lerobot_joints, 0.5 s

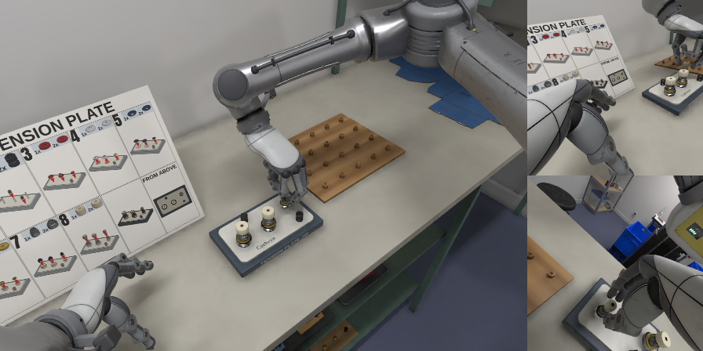R joints 89 51 -88 95 128 -97 -126, 558 -205 78, 0 1 -100, -100 -7 0, 28, tips 15 29 134, 25 73 135, 7 73 135, -11 43 71. L joints 63 75 -72 117 -106 26 -133, 532 128 78, -6 -46 -89, -91 40 -15, 104, tips 9 10 133, 25 -112 135, 6 -113 135, -11 -113 131. Torso joints 681. Base. Camera 189 160 601, 56 -47 -68, -67 -74 -4
{"right_j1.pos": 89.1, "right_j2.pos": 51.1, "right_j3.pos": -88.1, "right_j4.pos": 94.6, "right_j5.pos": 128.5, "right_j6.pos": -97.5, "right_j7.pos": -125.9, "right_grip.pos": 27, "right_thumb_x.pos": 15.0, "right_thumb_y.pos": 28.8, "right_thumb_z.pos": 134.0, "right_index_x.pos": 25.3, "right_index_y.pos": 72.5, "right_index_z.pos": 135.5, "right_middle_x.pos": 7.2, "right_middle_y.pos": 72.8, "right_middle_z.pos": 135.3, "right_ring_x.pos": -10.7, "right_ring_y.pos": 43.3, "right_ring_z.pos": 71.0, "left_j1.pos": 62.6, "left_j2.pos": 74.9, "left_j3.pos": -72.3, "left_j4.pos": 117.3, "left_j5.pos": -106.4, "left_j6.pos": 25.8, "left_j7.pos": -133.3, "left_grip.pos": 100, "left_thumb_x.pos": 8.8, "left_thumb_y.pos": 9.9, "left_thumb_z.pos": 133.1, "left_index_x.pos": 24.9, "left_index_y.pos": -112.5, "left_index_z.pos": 134.8, "left_middle_x.pos": 6.5, "left_middle_y.pos": -112.6, "left_middle_z.pos": 135.3, "left_ring_x.pos": -11.4, "left_ring_y.pos": -113.3, "left_ring_z.pos": 131.3, "t1.pos": 680.7, "forward.pos": 0.0, "left.pos": 0.0, "turn_left.pos": 0.0}

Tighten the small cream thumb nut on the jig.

{"right_j1.pos": 89.2, "right_j2.pos": 50.7, "right_j3.pos": -88.4, "right_j4.pos": 94.9, "right_j5.pos": 127.7, "right_j6.pos": -98.1, "right_j7.pos": -126.0, "right_grip.pos": 24, "right_thumb_x.pos": 15.0, "right_thumb_y.pos": 30.8, "right_thumb_z.pos": 134.0, "right_index_x.pos": 25.3, "right_index_y.pos": 69.5, "right_index_z.pos": 135.5, "right_middle_x.pos": 7.2, "right_middle_y.pos": 69.8, "right_middle_z.pos": 135.3, "right_ring_x.pos": -10.7, "right_ring_y.pos": 43.3, "right_ring_z.pos": 71.1, "left_j1.pos": 62.6, "left_j2.pos": 74.9, "left_j3.pos": -72.3, "left_j4.pos": 117.2, "left_j5.pos": -106.4, "left_j6.pos": 25.8, "left_j7.pos": -133.4, "left_grip.pos": 100, "left_thumb_x.pos": 8.8, "left_thumb_y.pos": 9.9, "left_thumb_z.pos": 133.1, "left_index_x.pos": 24.9, "left_index_y.pos": -112.5, "left_index_z.pos": 134.8, "left_middle_x.pos": 6.5, "left_middle_y.pos": -112.6, "left_middle_z.pos": 135.3, "left_ring_x.pos": -11.4, "left_ring_y.pos": -113.3, "left_ring_z.pos": 131.3, "t1.pos": 680.6, "forward.pos": 0.0, "left.pos": 0.0, "turn_left.pos": 0.0}
